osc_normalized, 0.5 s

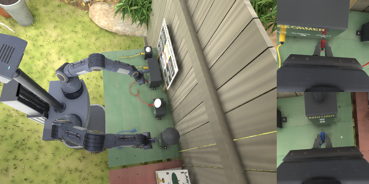R 644 -300 52, 50 2 -86, 5 -100 0, 14. L 645 188 56, 50 2 -87, 5 -100 0, 13. Base. Camera 471 -425 1315, 8 38 -92, 100 -9 5

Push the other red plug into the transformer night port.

[0.000, 0.000, 0.000, 0.000, 0.000, 0.000, 1.00, 0.058, -0.003, 0.002, 0.000, 0.000, 0.000, 1.00, 0.000, 0.000, 0.000]
